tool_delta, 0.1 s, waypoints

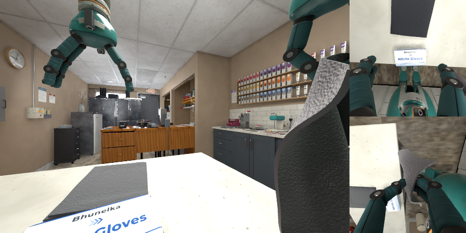R 208 -61 152, 0 100 2, 34 2 -94, 0, tips 0 -10 146, 12 5 147, -12 10 148. L -183 -78 265, 0 100 0, 94 0 33, 126, tips 0 75 145, 12 -74 147, -12 -74 147. Head -20 0. Camera 1106, 0 0 100, 100 0 0

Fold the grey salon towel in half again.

R499501569495500500499t500516493i500488494m500487494 L500500500500500500500
